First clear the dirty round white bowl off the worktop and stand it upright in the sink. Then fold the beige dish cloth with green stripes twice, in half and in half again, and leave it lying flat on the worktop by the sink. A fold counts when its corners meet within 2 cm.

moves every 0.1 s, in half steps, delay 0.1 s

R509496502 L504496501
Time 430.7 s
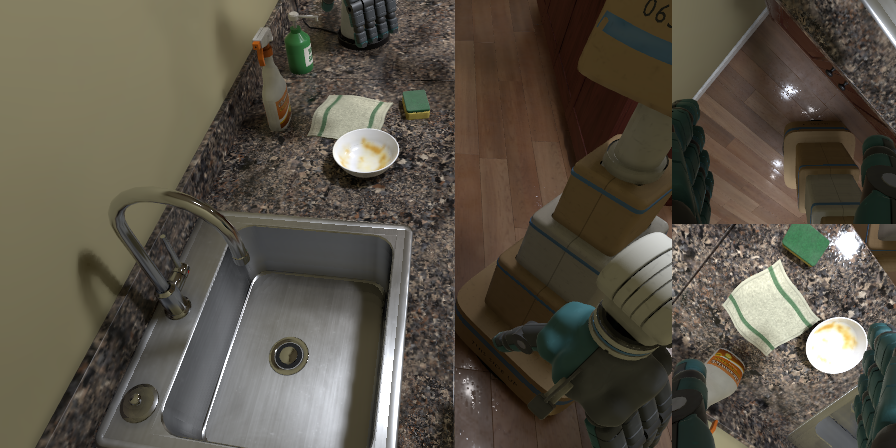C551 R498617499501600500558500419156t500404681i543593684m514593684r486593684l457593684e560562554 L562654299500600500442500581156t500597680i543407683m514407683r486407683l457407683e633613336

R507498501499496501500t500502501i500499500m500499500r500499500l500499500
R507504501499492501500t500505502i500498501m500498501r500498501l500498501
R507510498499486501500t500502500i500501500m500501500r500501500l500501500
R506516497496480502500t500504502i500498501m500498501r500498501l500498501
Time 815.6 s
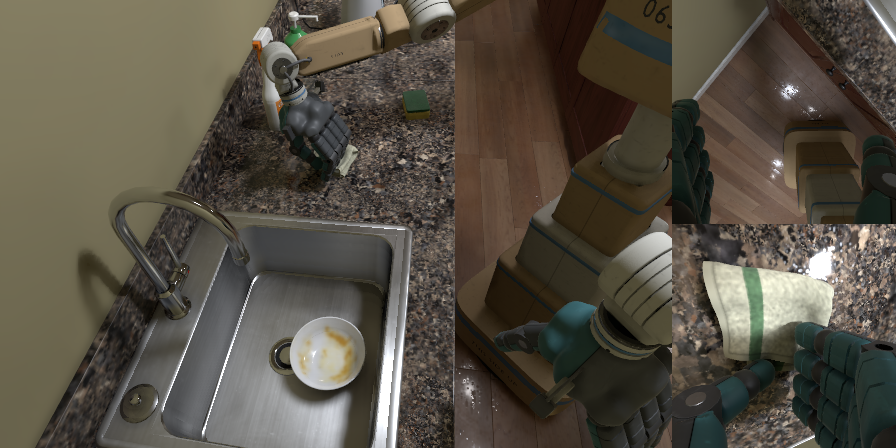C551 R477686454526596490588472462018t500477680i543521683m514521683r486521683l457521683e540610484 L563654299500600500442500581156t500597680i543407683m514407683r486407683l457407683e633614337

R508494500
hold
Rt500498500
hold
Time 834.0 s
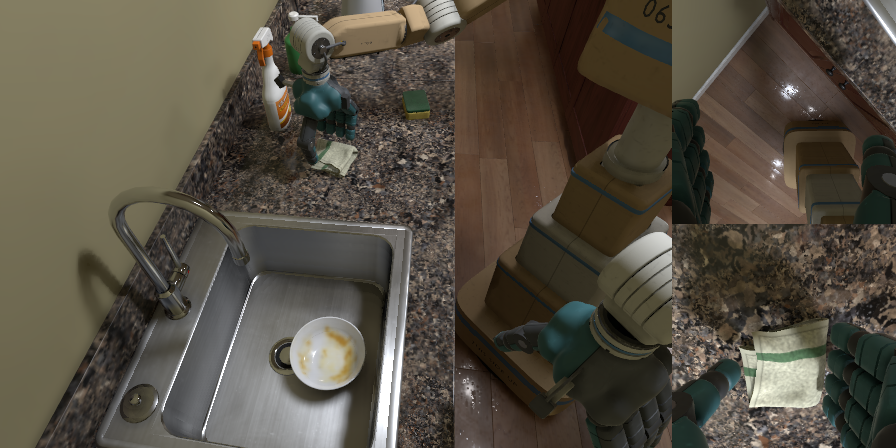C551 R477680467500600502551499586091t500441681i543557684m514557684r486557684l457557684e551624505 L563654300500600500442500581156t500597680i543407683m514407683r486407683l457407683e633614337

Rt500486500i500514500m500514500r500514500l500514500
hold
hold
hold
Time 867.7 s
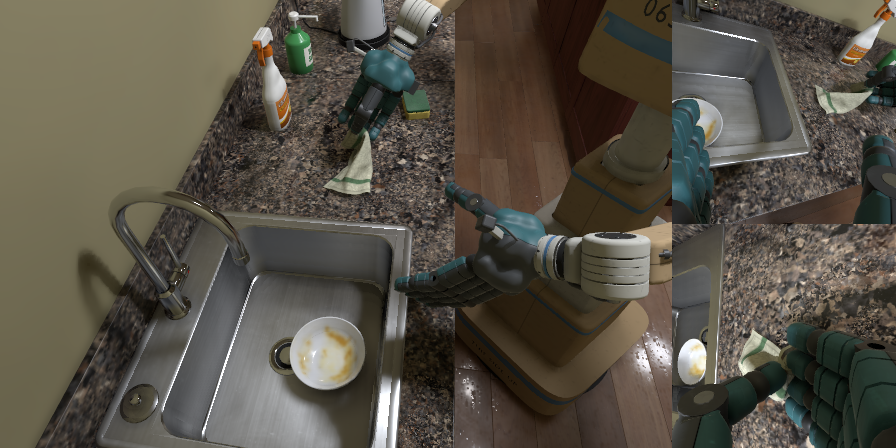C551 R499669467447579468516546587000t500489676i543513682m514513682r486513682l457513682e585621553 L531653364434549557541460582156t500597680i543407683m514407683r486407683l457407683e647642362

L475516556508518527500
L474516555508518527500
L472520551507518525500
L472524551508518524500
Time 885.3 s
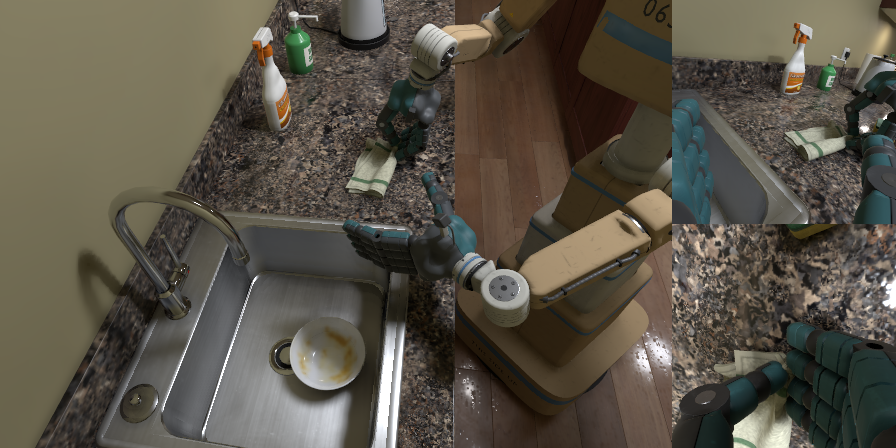C551 R524687472476597507594525475000t500490676i543513683m514513683r486513683l457513683e595647525 L515665392442511581578477558156t500597680i543407683m514407683r486407683l457407683e627628365

hold
hold
R497494500
R494494500t500506497i500496498m500496498r500496498l500496498
R493494502t500494502i500503500m500503500r500503500l500503500
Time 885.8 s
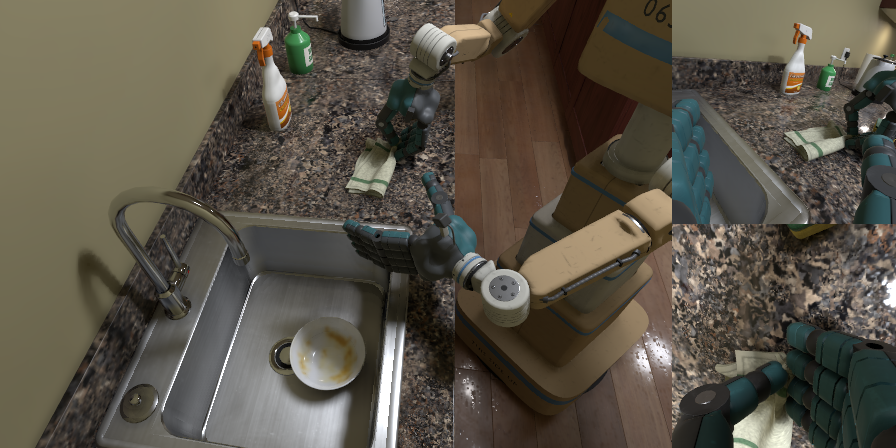C551 R524687472476597507593525474000t500490676i543513683m514513683r486513683l457513683e594647525 L515665392443511581578477558156t500597680i543407683m514407683r486407683l457407683e627628365

R493494502t500490504i500504501m500504501r500504501l500504501
R493494502500500497500t500483504i500509501m500510501r500510501l500509501
R494494503498500496500t500487504i500503501m500505501r500505501l500503501
R493492505498500496500t500488502i500507500m500508500r500508500l500507500
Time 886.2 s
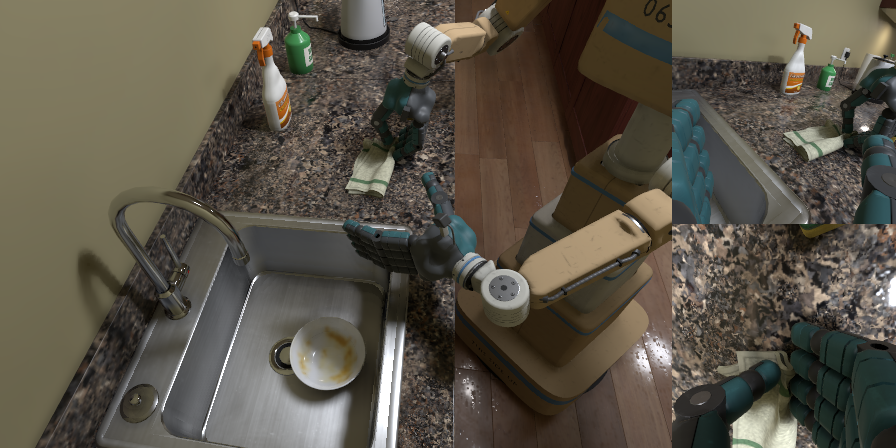C551 R522687472478597507594523474013t500480679i543520684m514520684r486520684l457520684e592646526 L515665392442511581578477558156t500597680i543407683m514407683r486407683l457407683e627628365

R492490503498500496500t500496501i500501500m500502500r500502500l500501500
R493486502498500496500t500493500i500506500m500507500r500507500l500506500
R494484500498500493500t500498500i500502500m500502500r500502500l500502500
R493478502497500489500t500493500i500507500m500507500r500507500l500507500
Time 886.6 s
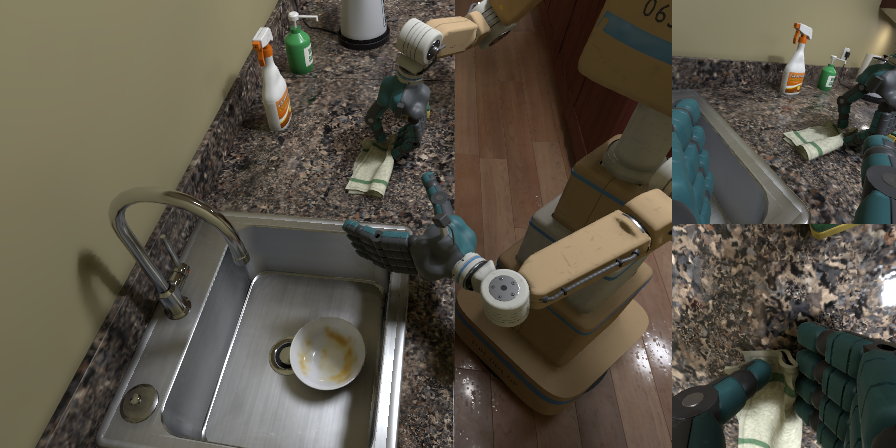C551 R519685473482598505595519474028t500472681i543525684m514525684r486525684l457525684e585641529 L515665392442511581578477558156t500597680i543407683m514407683r486407683l457407683e627628365

R493474502497500486500t500498500i500501500m500501500r500501500l500501500
R494470503497500486500t500494500i500506500m500506500r500506500l500506500
R496470502495500487500t500498500i500501500m500501500r500501500l500501500
R494472503497500489500t500493500i500506500m500506500r500506500l500506500
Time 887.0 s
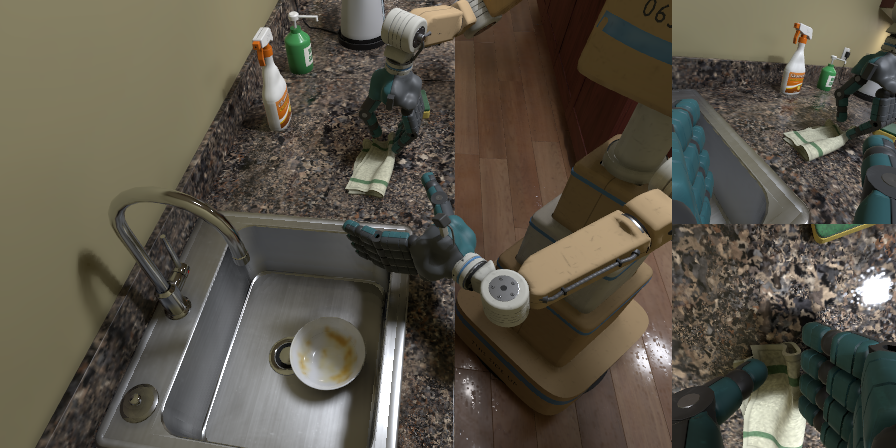C551 R518680473491600503596510474035t500468681i543529684m514529684r486529684l457529684e578636531 L515665392442511581578477558156t500597680i543407683m514407683r486407683l457407683e627628365

R494476503498500490500t500498500i500501500m500501500r500501500l500501500
R494478503497500492500t500494500i500506500m500506500r500506500l500506500
R494484503498500493500t500490500i500510500m500510500r500510500l500510500
R496490502498500496500t500486500i500514500m500514500r500514500l500514500
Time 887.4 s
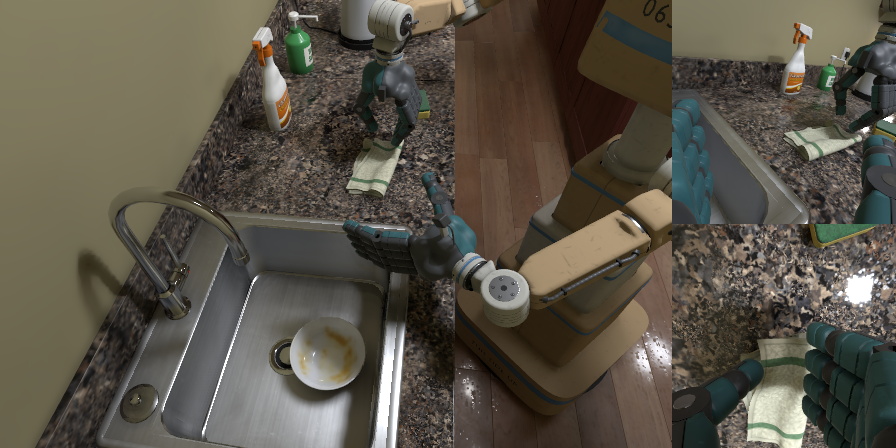C551 R516675474499600501596501474047t500463681i543535684m514535684r486535684l457535684e571629533 L515665392442511581578477558156t500597680i543407683m514407683r486407683l457407683e627628365

Rt500488499
hold
hold
R501498496500500500500
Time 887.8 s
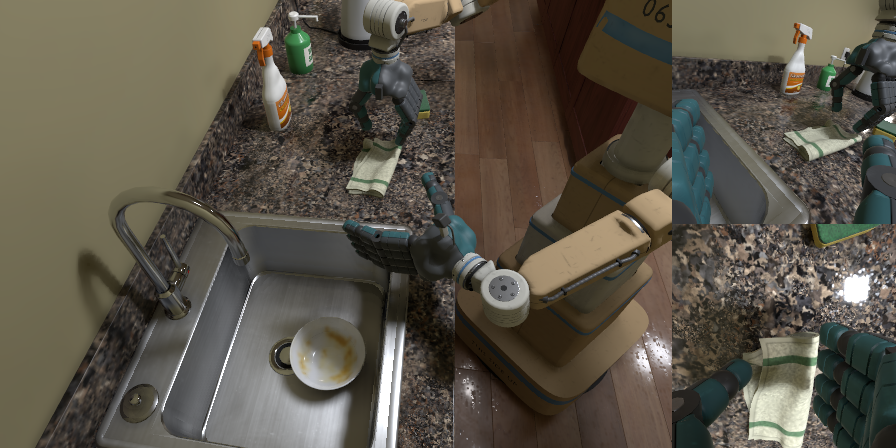C551 R516675474500600500596500473068t500452680i543546684m514546684r486546684l457546684e570629533 L515665392443511581578477558156t500597680i543407683m514407683r486407683l457407683e627628365

R500500492t500497500i500502500m500502500r500502500l500502500
R498504485500500497500t500496500i500504500m500504500r500504500l500504500
R499508480t500498500i500502500m500502500r500502500l500502500
R499512480t500494500i500505500m500505500r500505500l500505500
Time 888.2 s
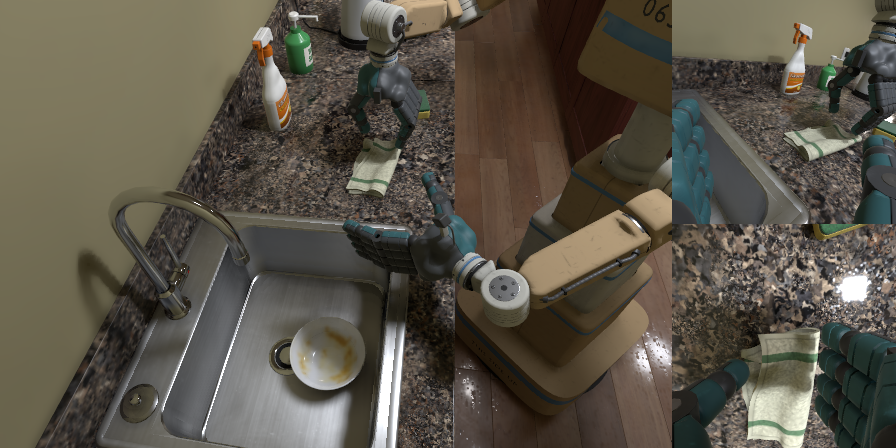C551 R515677472501600500596499473072t500450680i543548684m514548684r486548684l457548684e570630530 L515665392442511581578477558156t500597680i543407683m514407683r486407683l457407683e627628365

R501516482499500499500t500497500i500502500m500502500r500502500l500502500
R502518483t500493500i500506500m500506500r500506500l500506500
R504518484500500500500t500497500i500502500m500502500r500502500l500502500
R505518488501500499500t500493500i500507500m500507500r500507500l500507500
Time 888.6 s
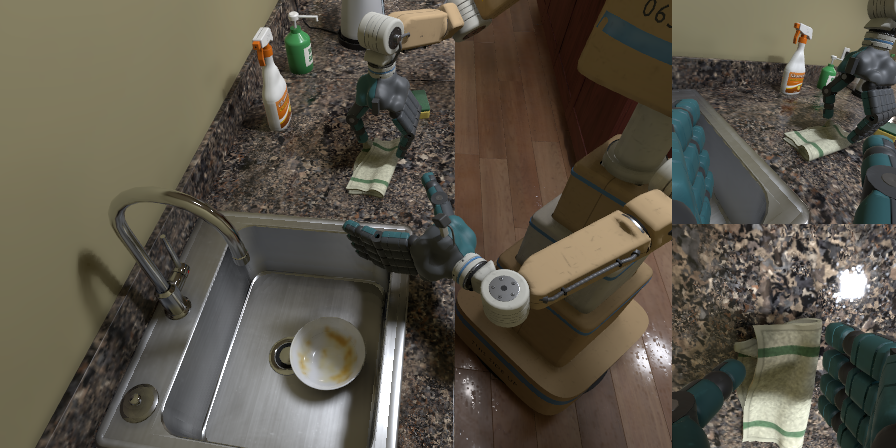C551 R514682467503600499596497474082t500445680i543552684m514552684r486552684l457552684e571636523 L515665392442511581578477558156t500597680i543407683m514407683r486407683l457407683e627628365

R507516493
R506514500499500499500
R503512508
R503508511499500499500
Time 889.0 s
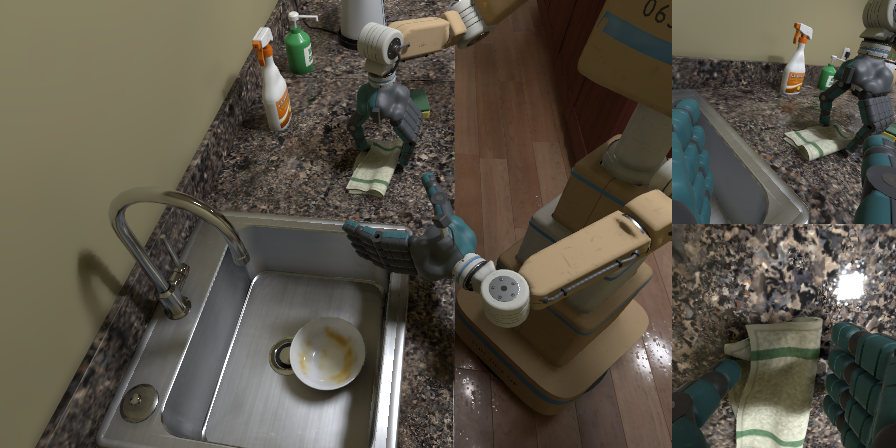C551 R515686467504600499596496474091t500440680i543557684m514557684r486557684l457557684e573637522 L515665392442511581578477558156t500597680i543407683m514407683r486407683l457407683e627628365

R502506513
R504502517
R505500521500500497500
R505496521
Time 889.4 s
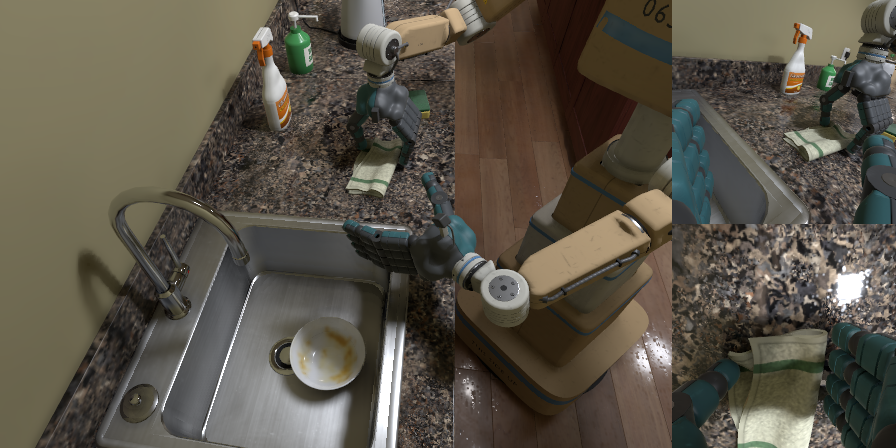C551 R515687471506600499596494474092t500440680i543557684m514557684r486557684l457557684e573636525 L515665392443511581578477558156t500597680i543407683m514407683r486407683l457407683e627628365

R505496521
R508496518499500499500
R508496518
R505496513500500497500
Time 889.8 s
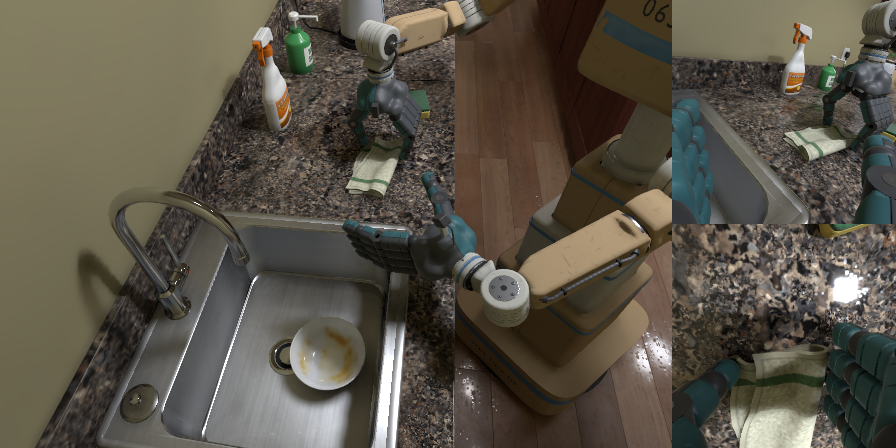C551 R516687474507600498596493474092t500440680i543557684m514557684r486557684l457557684e574634529 L515665392443511581578477558156t500597680i543407683m514407683r486407683l457407683e627628365

R505498507
hold
hold
hold
R503492497500500503500
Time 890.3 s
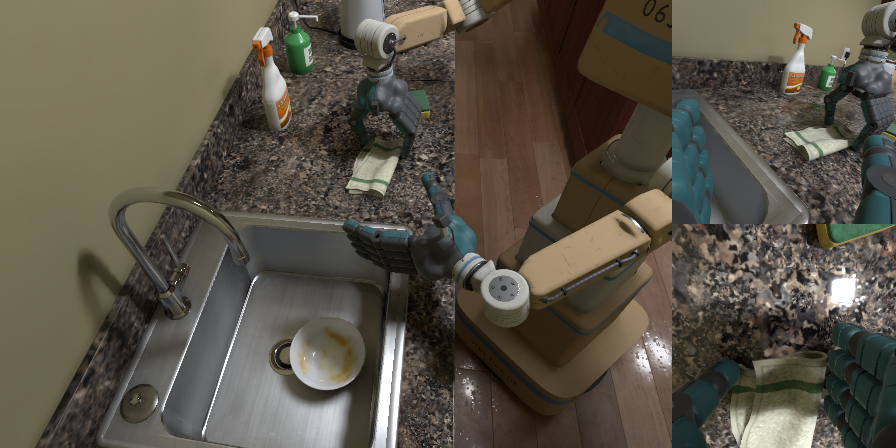C551 R516687476508600498596492474092t500440680i543557684m514557684r486557684l457557684e574633531 L515665392443511581578477558156t500597680i543407683m514407683r486407683l457407683e627628365

R504490493500500506500
R504490484502500504500
R503492476502500504500
R500496470501500501500
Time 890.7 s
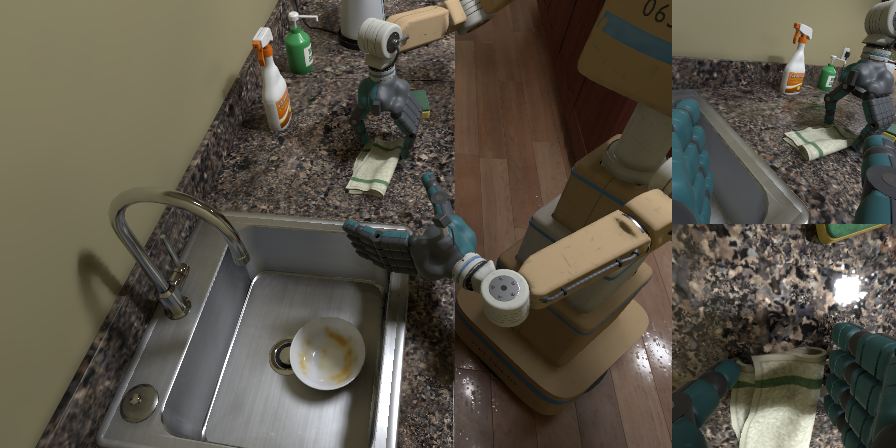C551 R516686474505600499596494474092t500440680i543557684m514557684r486557684l457557684e574634530 L515665392443511581578477558156t500597680i543407683m514407683r486407683l457407683e627628365

R500498476
R502498483498500496500
R502498491
hold
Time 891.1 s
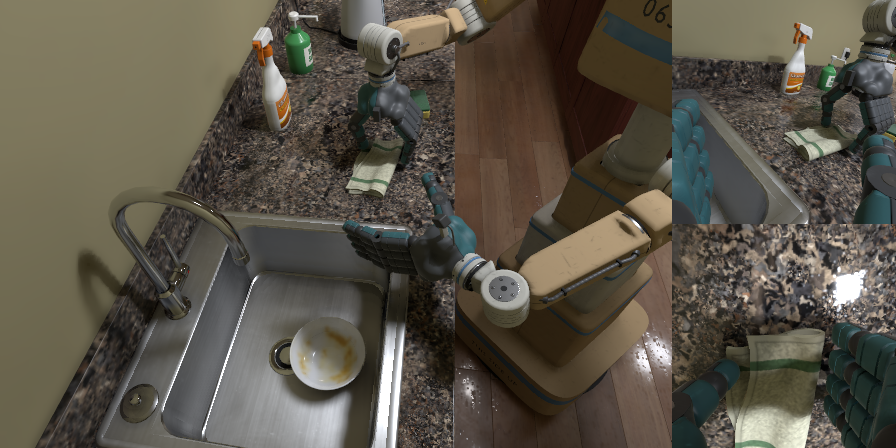C551 R516687469506600499596494474092t500440680i543557684m514557684r486557684l457557684e573636524 L515665392442511581578477558156t500597680i543407683m514407683r486407683l457407683e627628365

hold
R503496500
hold
hold
R503498500500500497500
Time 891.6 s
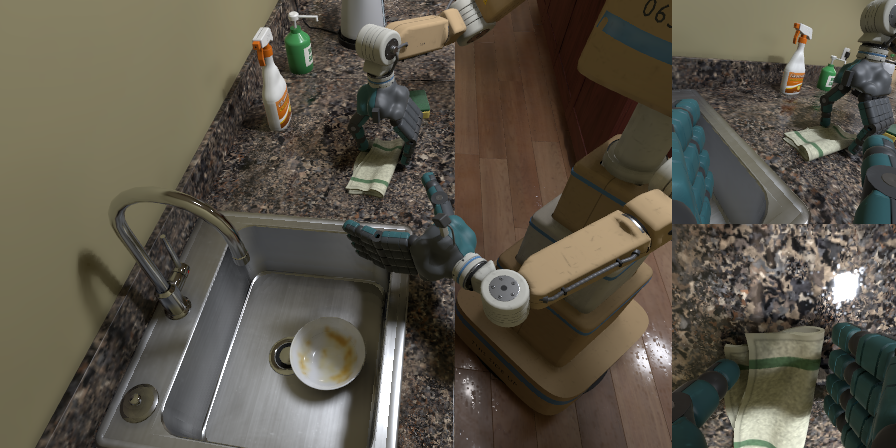C551 R516687469507600499596493474092t500440680i543557684m514557684r486557684l457557684e573637524 L515665392442511581578477558156t500597680i543407683m514407683r486407683l457407683e627628365

R501500501
hold
R503498500
R504500498
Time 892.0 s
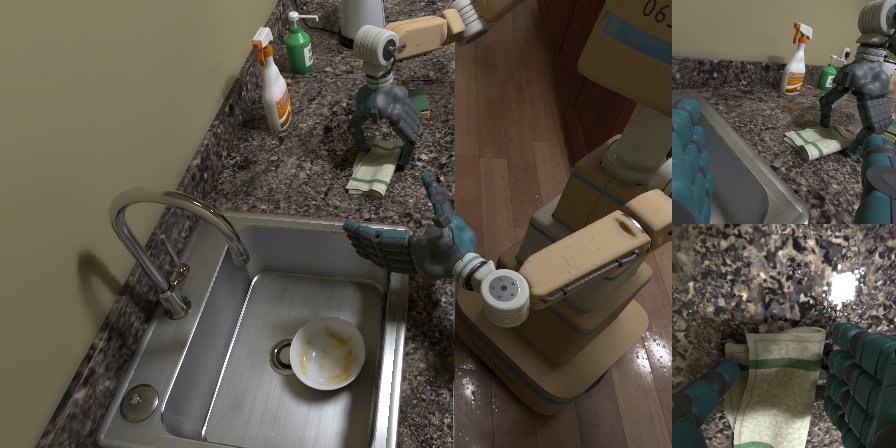C551 R516687469508600498596492474092t500440680i543557684m514557684r486557684l457557684e572636523 L515665392442511581578477558156t500597680i543407683m514407683r486407683l457407683e627628365

R504502498
R503496500
hold
hold
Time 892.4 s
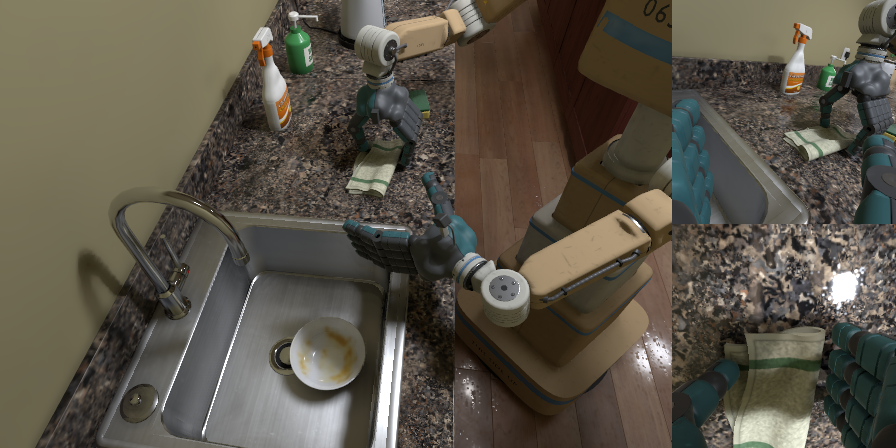C551 R516687469507600499596492474092t500440680i543557684m514557684r486557684l457557684e573637523 L515665392443511581578477558156t500597680i543407683m514407683r486407683l457407683e627628365

hold
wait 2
R503494500500500503500
R500492500500500506500t500497500i500502500m500502500r500502500l500502500
R499492501
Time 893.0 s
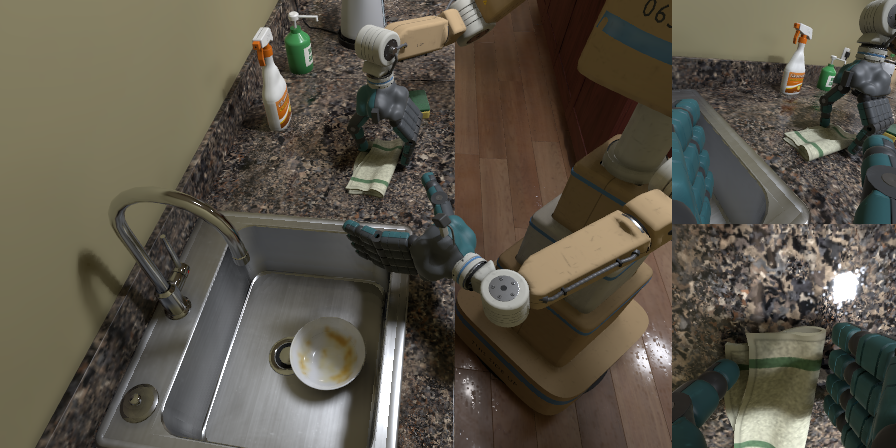C551 R516687469506600499596494474092t500440680i543557684m514557684r486557684l457557684e573637523 L515665392443511581578477558156t500597680i543407683m514407683r486407683l457407683e627628365

R499494504501500501500t500497500i500503500m500503500r500503500l500503500
R499498504t500496500i500504500m500504500r500504500l500504500
R500500503499500499500
R501500501498500496500
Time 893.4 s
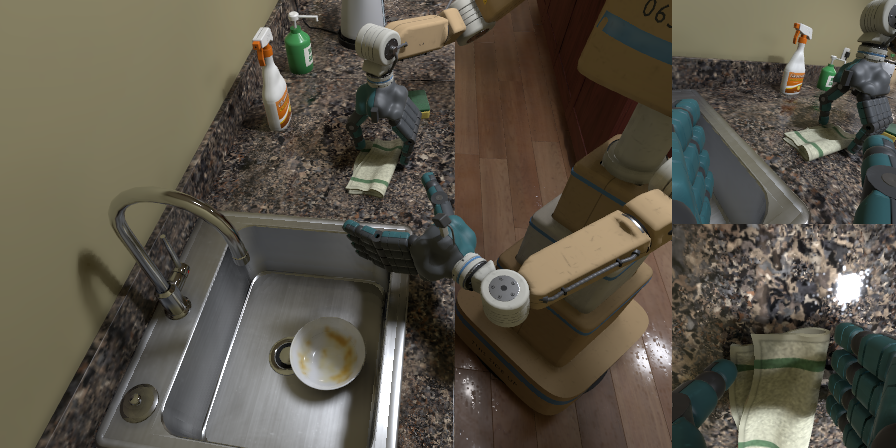C551 R515687469505600499596495474098t500437680i543561684m514561684r486561684l457561684e573636524 L515665392443511581578477558156t500597680i543407683m514407683r486407683l457407683e627628365

R503500500498500496500t500501500i500499500m500499500r500499500l500499500
R501498499t500503500i500499500m500499500r500499500l500499500
R499496499t500502500
R499496499501500499500t500502500
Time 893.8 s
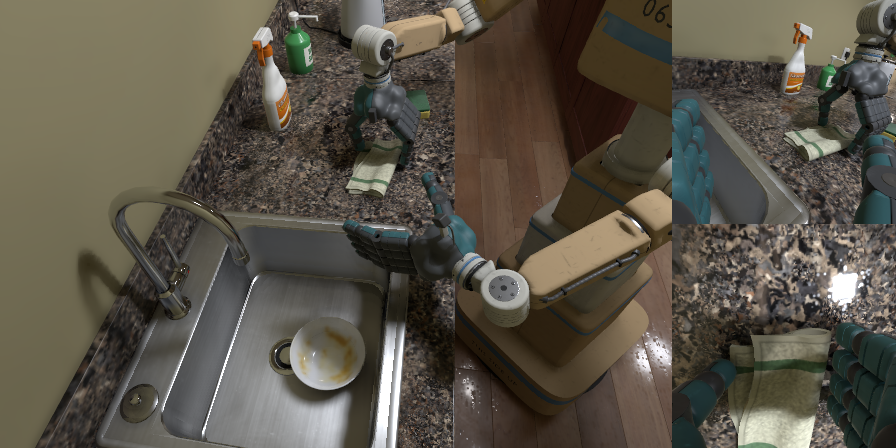C551 R514688469508600498596492474099t500436680i543561684m514561684r486561684l457561684e572636524 L515665392442511581578477558156t500597680i543407683m514407683r486407683l457407683e627628365

R499496501t500508500i500497500m500497500r500497500l500497500
R499496501499500499500t500504500i500496500m500496500r500496500l500496500
R499496501t500505500
R497496503t500503500i500496500m500496500r500496500l500496500
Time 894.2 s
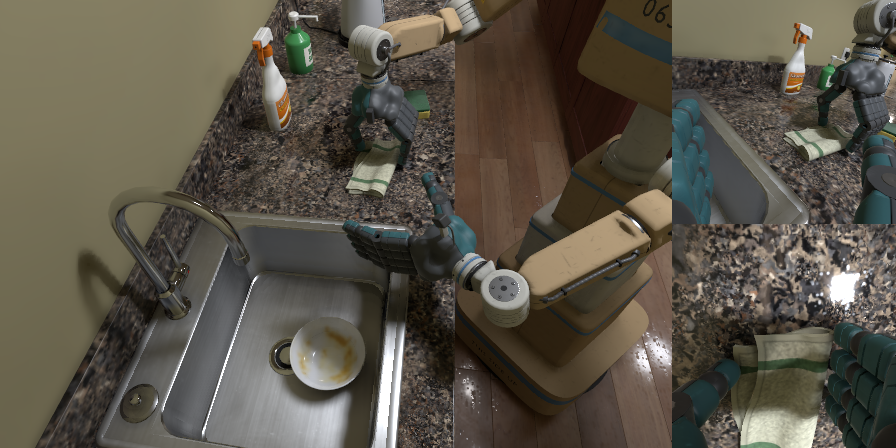C551 R513687470509600498596491474092t500441680i543558684m514558684r486558684l457558684e571635523 L515665392442511581578477558156t500597680i543407683m514407683r486407683l457407683e627628365

R496496502t500505500i500496500m500496500r500496500l500496500
Ri500496500m500496500r500496500l500496500
R500498500501500499500i500496500m500496500r500496500l500496500
R501498501t500503500i500499500m500499500r500499500l500499500
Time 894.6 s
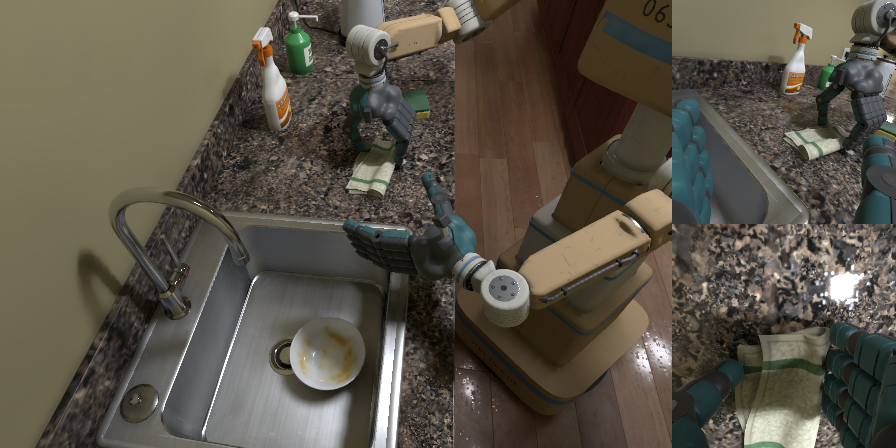C551 R512688470509600498596490474085t500444680i543555684m514555684r486555684l457555684e570635523 L515665392442511581578477558156t500597680i543407683m514407683r486407683l457407683e627628365

Rt500511499i500496499m500496499r500496499l500496499
Rt500518498i500493499m500493499r500493499l500493499
Rt500515498
R503496500t500509499i500494500m500494500r500494500l500494500
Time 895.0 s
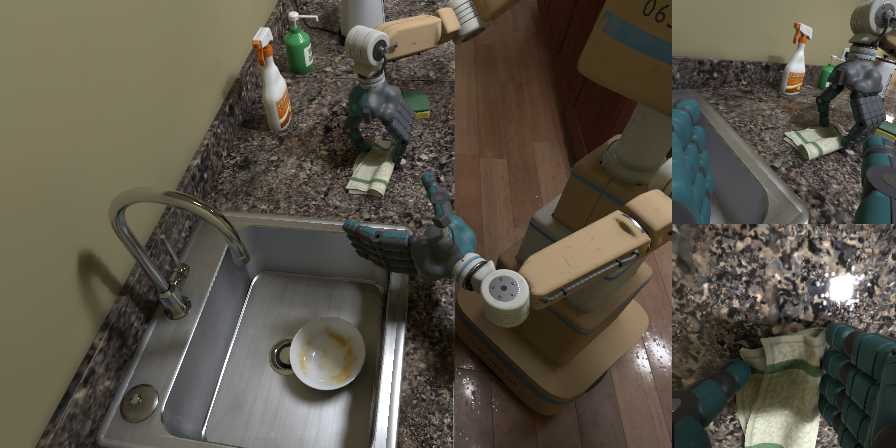C551 R512688470510600498596490474069t500454679i543549683m514549683r486549683l457549683e570635523 L515665392442511581578477558156t500597680i543407683m514407683r486407683l457407683e627628365

Rt500504500i500495500m500495500r500495500l500495500
Ri500495500m500495500r500495500l500495500
Rt500502501i500496500m500496500r500496500l500496500
Ri500497500m500497500r500497500l500497500
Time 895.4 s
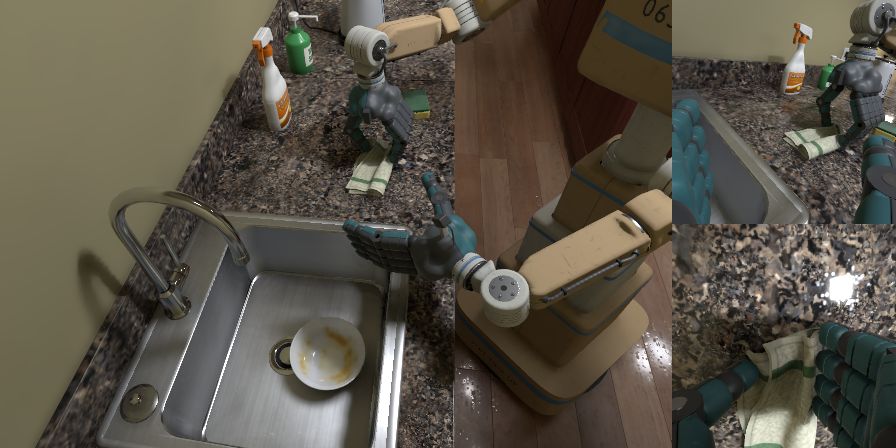C551 R512688470510599498596490474058t500460679i543544683m514544683r486544683l457544683e570635523 L515665392443511581578477558156t500597680i543407683m514407683r486407683l457407683e627628365

Rt500501501
Ri500498500m500498500r500498500l500498500
Rt500499500
hold
Rt500499500
hold
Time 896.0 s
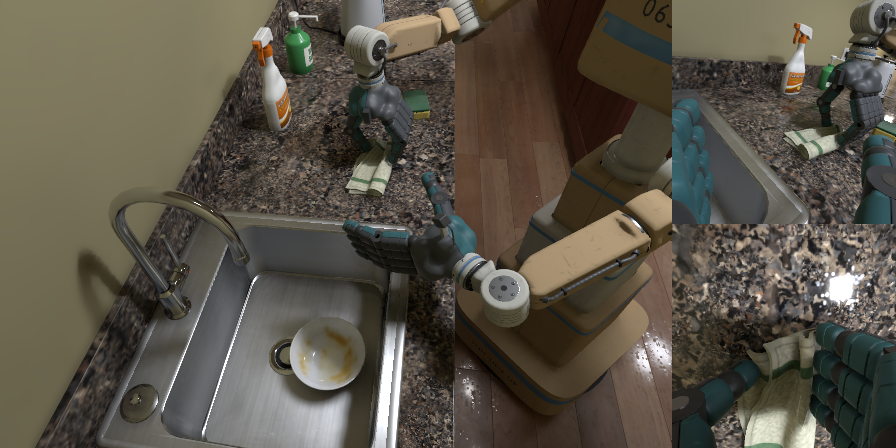C551 R512688470510599498596490474055t500460680i543541683m514541683r486541683l457541683e570635523 L515665392443511581578477558156t500597680i543407683m514407683r486407683l457407683e627628365

hold
R503494500500500506500
R503492500502500513500
R506490500505500518500
R507490498507500522500
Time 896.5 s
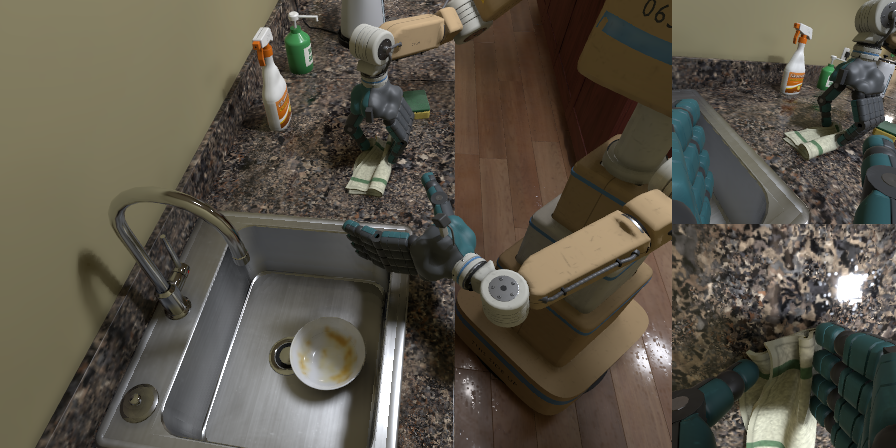C551 R512687470504600499596496474055t500460680i543541683m514541683r486541683l457541683e571635524 L515665392443511581578477558156t500597680i543407683m514407683r486407683l457407683e627628365

R508490497507500525500
R510492498507500525500t500492500i500504500m500504500r500504500l500504500
R503496500500500500500t500487500i500509500m500509500r500509500l500509500
Rt500486500i500510500m500510500r500510500l500510500
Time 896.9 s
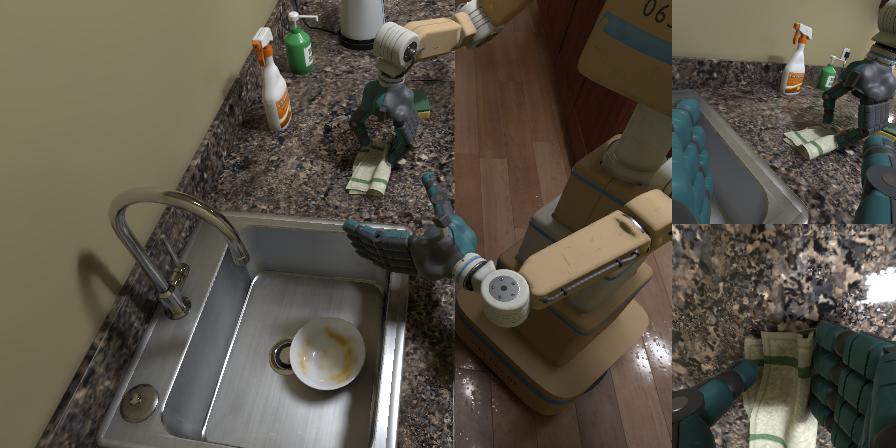C551 R513686470488599504596513474059t500458680i543542683m514542683r486542683l457542683e578640524 L516665392443511581578477558156t500597680i543407683m514407683r486407683l457407683e627628365

R497498500498500493500
hold
hold
R508492500500500503500t500501500i500499500m500499500r500499500l500499500
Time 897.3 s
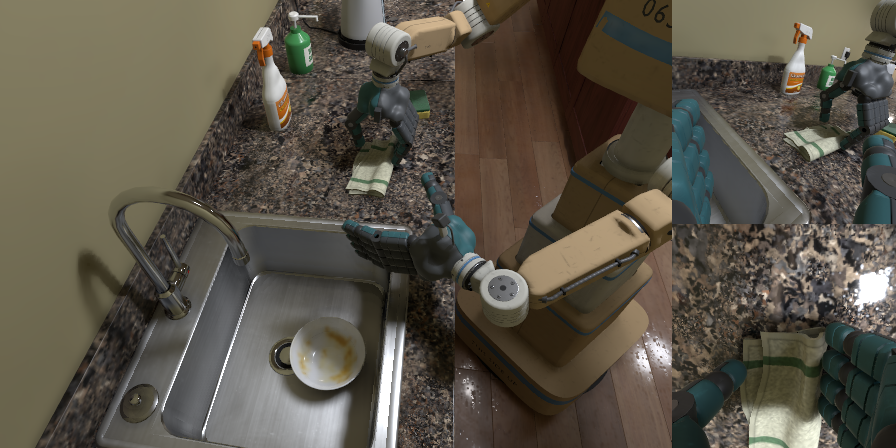C551 R512686470493600502596507474078t500447680i543551683m514551683r486551683l457551683e576638524 L515665392443511581578477558156t500597680i543407683m514407683r486407683l457407683e627628365

R511492500499502504500t500505500i500495500m500495500r500495500l500495500
R513494498500502506500
R511494497t500508500i500493500m500493500r500493500l500493500
R513494495502500504500t500510500i500490500m500490500r500490500l500490500
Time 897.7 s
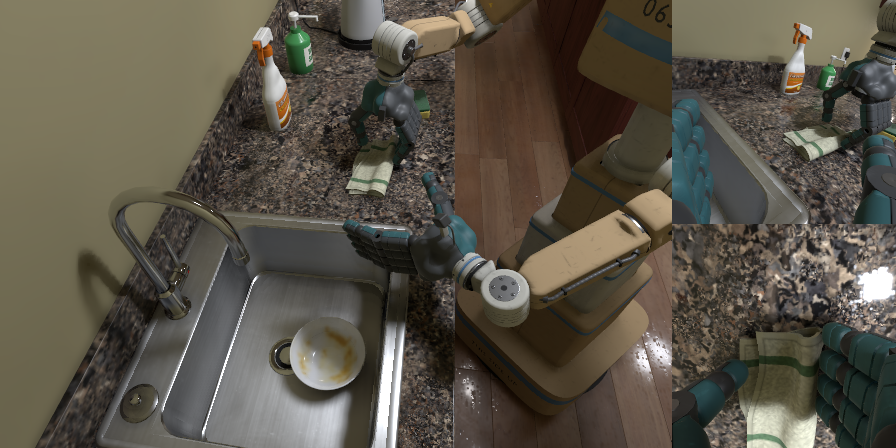C551 R514686470490599502596510473071t500450680i543547683m514547683r486547683l457547683e578639525 L515665392443511581578477558156t500597680i543407683m514407683r486407683l457407683e627628365

R513496498502500504500t500504500i500498500m500498500r500498500l500498500
R514498499i500499500m500499500r500499500l500499500
R514498497t500505500i500496500m500496500r500496500l500496500
R511498497t500510500i500489500m500489500r500489500l500489500
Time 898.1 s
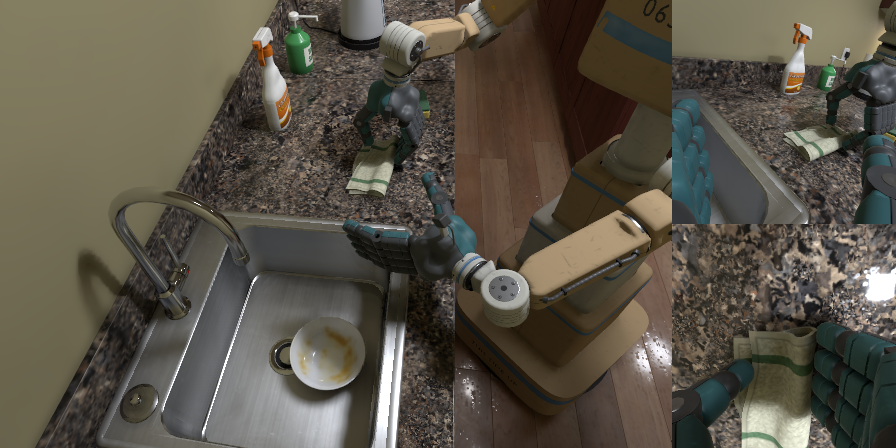C551 R517686469488599503596512473060t500455680i543542683m514542683r486542683l457542683e581641524 L515665392443511581578477558156t500597680i543407683m514407683r486407683l457407683e627628365

R508498497t500512500i500488500m500488500r500488500l500488500
R507498498500500497500t500512500i500489500m500489500r500489500l500489500
R506498500498500496500t500505499i500499500m500499500r500499500l500499500
R503496500498500496500t500501500i500499500m500499500r500499500l500499500
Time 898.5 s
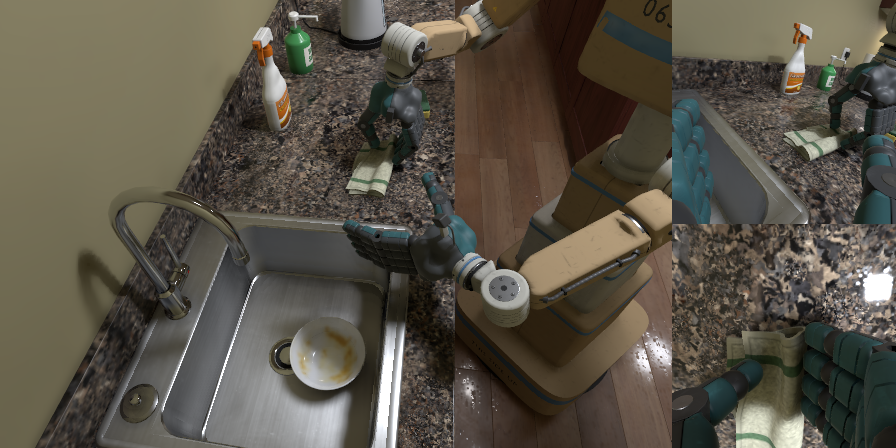C551 R518686468490599503596510473037t500466680i543529683m514529683r486529683l457529683e581641524 L515665392442511581578477558156t500597680i543407683m514407683r486407683l457407683e627628365

Rt500501500
Rt500507498i500496499m500496499r500496499l500496499
Rt500501500i500498500m500498500r500498500l500498500
Rt500502500i500499500m500499500r500499500l500499500
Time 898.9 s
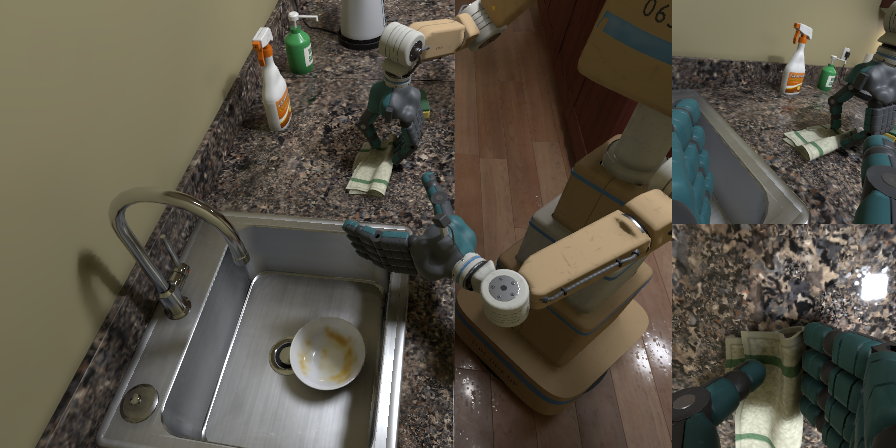C551 R518686468491600502596509473034t500469679i543529683m514529683r486529683l457529683e580641524 L515665392443511581578477558156t500597680i543407683m514407683r486407683l457407683e627628365

Rt500507499i500497500m500497500r500497500l500497500
R501496501499500499500t500499501i500501500m500501500r500501500l500501500
R497494500498498493500t500504500i500498500m500498500r500498500l500498500
R493490502497496489500t500498501i500500501m500500501r500500501l500500501
R490490502498498490500
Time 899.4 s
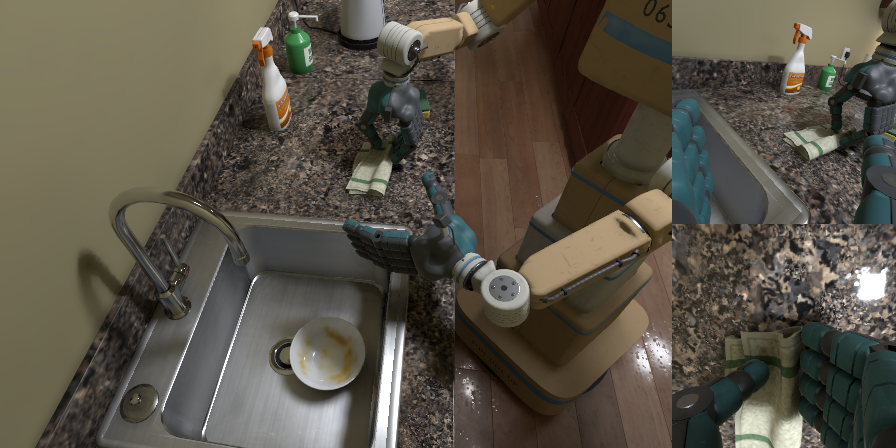C551 R517686469494600502596507474031t500471680i543528683m514528683r486528683l457528683e579640524 L515665392442511581578477558156t500597680i543407683m514407683r486407683l457407683e627628365

R490492502
R493496502
R499498501500500500500
R503502503499500499500
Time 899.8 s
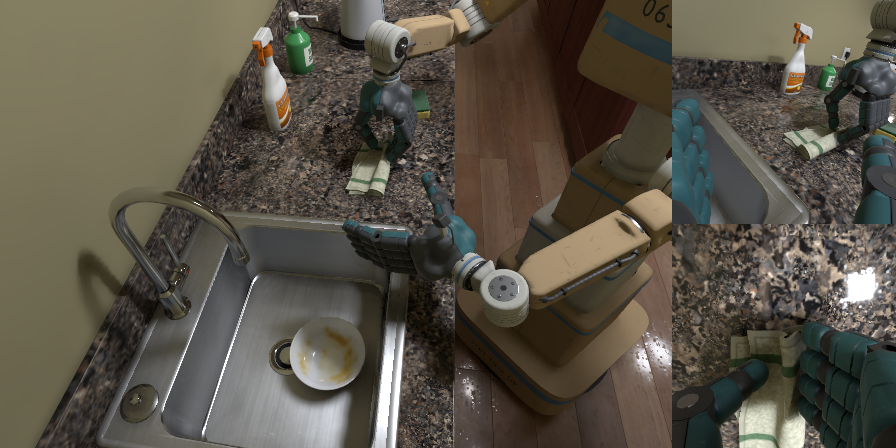C551 R515685469498600501597502475031t500470680i543527684m514527684r486527684l457527684e575638524 L515665392442511581578477558156t500597680i543407683m514407683r486407683l457407683e627628365

R504504501
R501504501500500497500
R500502500
R501500499499500499500
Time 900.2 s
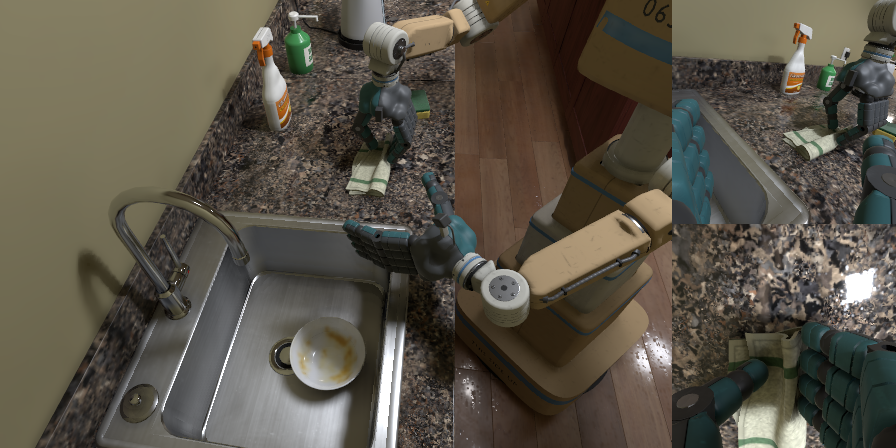C551 R515687469500600500597500474031t500470680i543527684m514527684r486527684l457527684e575638524 L515665392442511581578477558156t500597680i543407683m514407683r486407683l457407683e627628365

R503502500499500499500l500500499
R503504503
R504504501
R504504501
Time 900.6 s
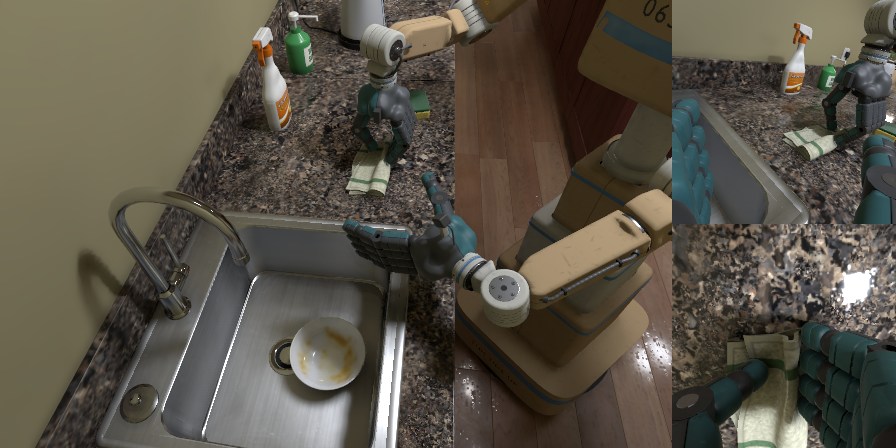C551 R514687469501600499597499475031t500470680i543527684m514527684r486527684l457527684e574637524 L515665392443511581578477558156t500597680i543407683m514407683r486407683l457407683e627628365

R503496500
hold
Rt500499501
hold
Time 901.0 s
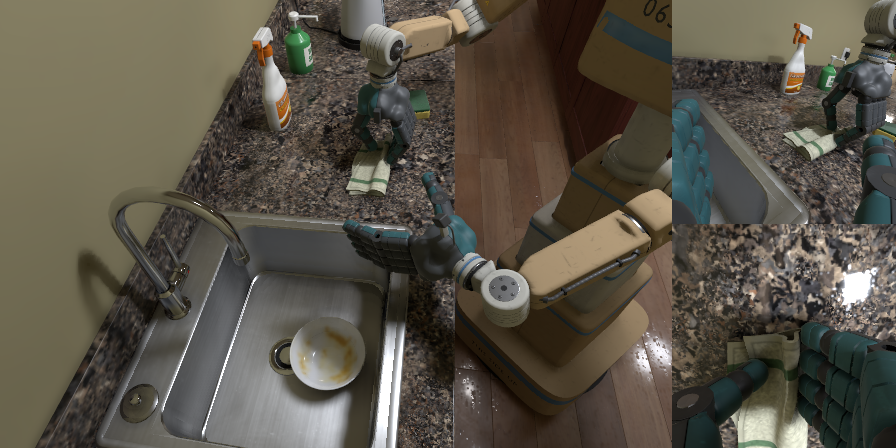C551 R514687469501600499597499475031t500470680i543527684m514527684r486527684l457527684e574637524 L515665392442511581578477558156t500597680i543407683m514407683r486407683l457407683e627628365

R504496501
hold
hold
R504500501
R504500501501500501500t500496500i500503500m500503500r500503500l500503500
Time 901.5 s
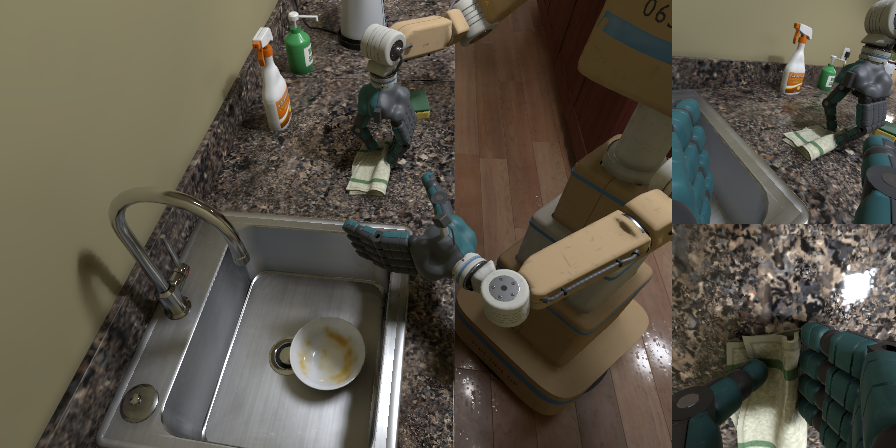C551 R515687469501600499597499475032t500469681i543527684m514527684r486527684l457527684e575637524 L515665392443511581578477558156t500597680i543407683m514407683r486407683l457407683e627628365

R501500501t500495500
R499500501t500495500i500504500m500504500r500504500l500504500
R496498502t500492500i500504500m500504500r500504500l500504500
R493498502
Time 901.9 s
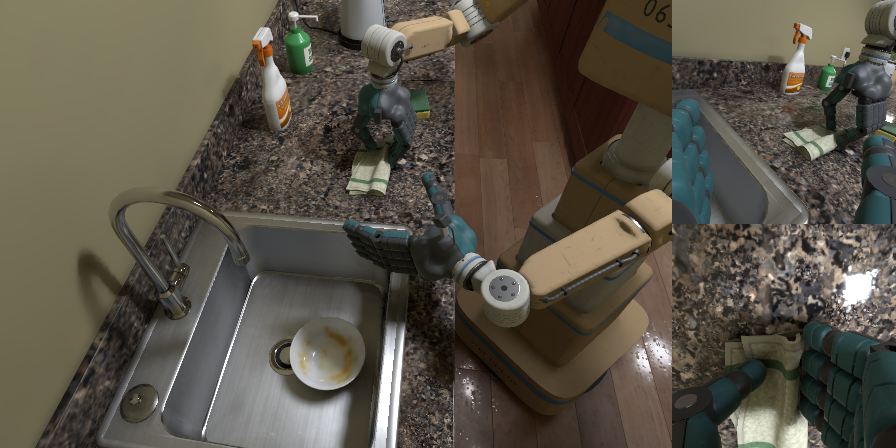C551 R514688469500600500597500475038t500467680i543530684m514530684r486530684l457530684e575638524 L515665392443511581578477558156t500597680i543407683m514407683r486407683l457407683e627628365

R493498502t500490500i500505500m500505500r500505500l500505500
R496498502i500503500m500503500r500503500l500503500
R497498503t500489500i500506500m500506500r500506500l500506500
R497498503t500491500
